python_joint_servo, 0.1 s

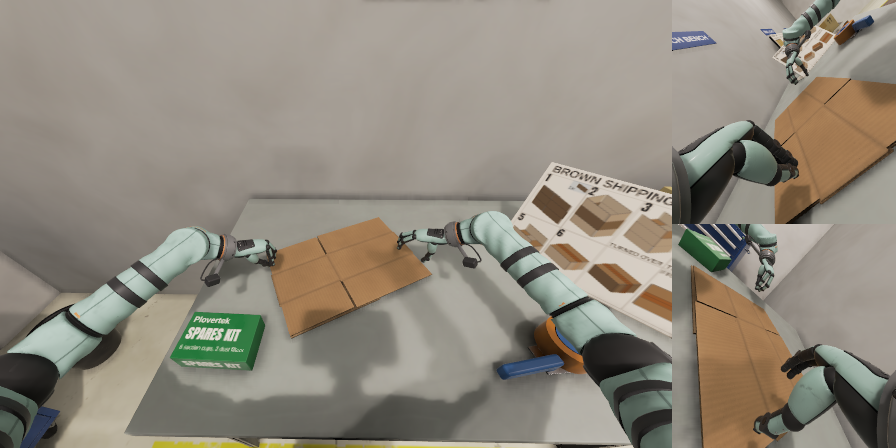R joints 46 46 -25 75 114 -71 -33, 595 -221 71, 12 24 -96, 45 85 27, 63, tips 13 2 104, 18 77 105, 3 77 105. L joints 41 52 -31 91 106 -56 -24, 556 183 73, 16 -27 -95, -48 82 -31, 0, tips 12 -33 105, 18 -42 105, 4 -42 105. Torso joints 231. Base. Head 0 33. Camera 157 0 563, 75 0 -66, 0 -100 0
right.servo_j([0.800, 0.812, -0.435, 1.305, 1.985, -1.233, -0.570])
right.gripper.move(0.063)
right.move_thumb(0.013, 0.002, 0.104)
right.move_index(0.018, 0.077, 0.105)
right.move_middle(0.003, 0.077, 0.105)
left.servo_j([0.716, 0.908, -0.543, 1.594, 1.855, -0.977, -0.420])
left.gripper.move(0.000)
left.move_thumb(0.012, -0.033, 0.105)
left.move_index(0.018, -0.042, 0.105)
left.move_middle(0.004, -0.042, 0.105)
torso.move(0.231)
base.move(0.000, 0.000, 0.000)
head.move(0.000, 0.574)

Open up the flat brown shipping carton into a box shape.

right.servo_j([0.818, 0.746, -0.461, 1.268, 1.934, -1.199, -0.591])
right.move_index(0.018, 0.076, 0.105)
right.move_middle(0.003, 0.076, 0.105)
left.servo_j([0.715, 0.909, -0.543, 1.597, 1.854, -0.977, -0.419])
left.move_thumb(0.016, -0.058, 0.092)
left.move_index(0.016, -0.026, 0.097)
left.move_middle(0.004, -0.034, 0.101)
head.move(0.002, 0.574)
